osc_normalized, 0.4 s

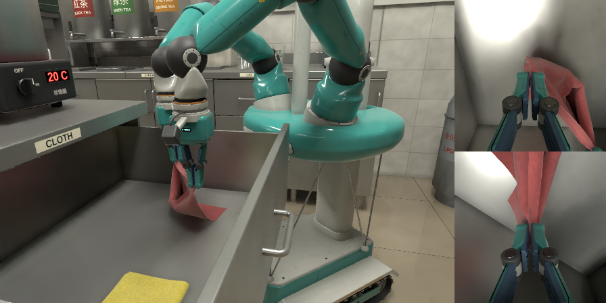R 545 86 726, 0 4 -100, 99 -10 0, 2. L 572 284 740, -1 0 -100, 70 -71 0, 2. Camera 781 811 990, -45 -83 -32, -88 48 -3

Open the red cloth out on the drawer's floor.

[0.061, -0.056, -0.341, -0.027, 0.011, -0.320, 1.00, 0.263, -0.116, -0.268, 0.000, 0.000, 0.000, 1.00]
